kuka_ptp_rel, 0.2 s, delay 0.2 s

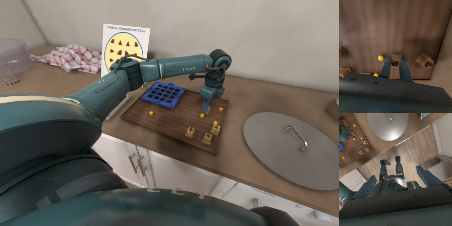R joints 161 28 -116 85 -30 109 -127, 323 -140 1361, 0 0 -100, 0 -100 0, 110. L joints 79 32 -78 77 -101 94 -48, 548 181 949, 0 0 -100, 100 -4 0, 22. Torso joints 415. Base. Head 37 44. Camera 95 49 1346, 57 43 -70, 60 -80 0

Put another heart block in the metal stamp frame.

R: PTP_REL {A1 -0.02, A2 -0.16, A3 0.03, A4 -0.10, A5 0.04, A6 0.00, A7 0.04}
L: PTP_REL {A1 2.23, A2 2.95, A3 1.40, A4 3.20, A5 2.03, A6 3.12, A7 0.77}
L: GRIP(12.8)
